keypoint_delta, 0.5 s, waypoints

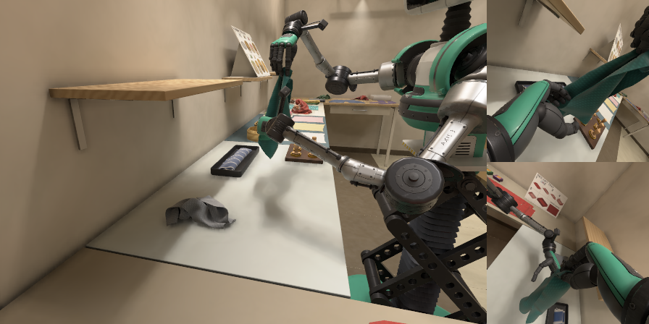R 141 11 945, -8 99 -15, -45 -17 -88, 0, tips 15 39 125, 23 51 126, 3 50 125, -13 47 122, -27 49 110. L 123 188 923, 55 27 79, 82 0 -57, 49, tips 15 -15 124, 21 -79 125, 4 -79 125, -13 -80 121, -28 -81 109. Base. Camera 406, 0 33 94, 100 0 0

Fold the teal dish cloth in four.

R500500500500499500500499500t502521491i497488495m501495497r500500500l500500500 L498493500504500498497500503t500500500i500500500m500500500r500500500l500500500 B500500500
